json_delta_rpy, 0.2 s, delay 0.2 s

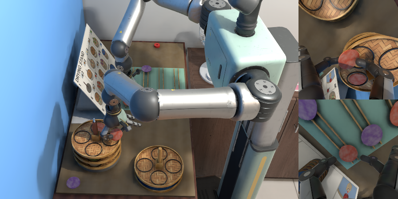R 415 -305 46, -8 -6 -100, -70 72 1, 57, tips 0 -38 135, 23 102 129, 0 37 136, -23 103 129. L 499 -20 126, -4 -2 -100, 88 47 -4, 33, tips 0 26 129, 23 -101 131, 0 -24 131, -23 -102 129. Camera 559 983 1332, -13 -69 -71, -99 16 2

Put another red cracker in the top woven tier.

{"left": {"position": {"x": 2.7, "y": 1.4, "z": 0.7}}}
